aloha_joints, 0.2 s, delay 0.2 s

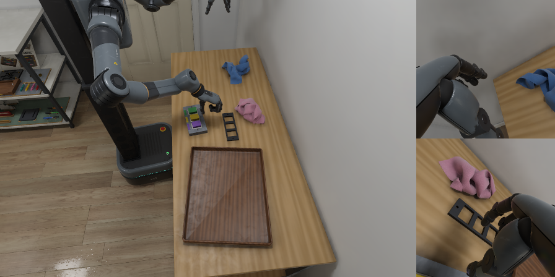R joints -14 82 -35 126 5 -51 81, 416 -367 99, -3 -13 -99, 98 -20 0, 41, tips 17 7 123, 27 85 125, 6 44 75, -13 40 67. L joints 32 32 -26 117 22 -97 43, 588 146 311, 0 0 -100, -100 0 0, 96, tips 17 13 122, 29 -106 123, 6 -107 125, -18 -107 121. Torso joints 765. Base. Camera 209 -1118 953, 14 57 -81, 97 -25 -1
[0.564, 0.550, -0.458, 2.033, 0.388, -1.698, 0.759, 1.00, 0.017, 0.013, 0.122, 0.029, -0.106, 0.123, 0.006, -0.107, 0.125, -0.018, -0.107, 0.121, -0.252, 1.432, -0.604, 2.208, 0.085, -0.898, 1.417, 0.43, 0.017, 0.007, 0.123, 0.027, 0.085, 0.125, 0.006, 0.044, 0.075, -0.013, 0.040, 0.067, 0.765, 0.000, 0.000, 0.000]

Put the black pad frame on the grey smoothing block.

[0.565, 0.550, -0.458, 2.033, 0.388, -1.698, 0.759, 1.00, 0.017, 0.013, 0.122, 0.029, -0.106, 0.123, 0.006, -0.107, 0.125, -0.018, -0.107, 0.121, -0.130, 1.412, -0.613, 2.045, 0.262, -0.719, 1.293, 0.43, 0.018, 0.007, 0.123, 0.027, 0.085, 0.125, 0.006, 0.044, 0.075, -0.013, 0.040, 0.067, 0.765, 0.000, 0.000, 0.000]
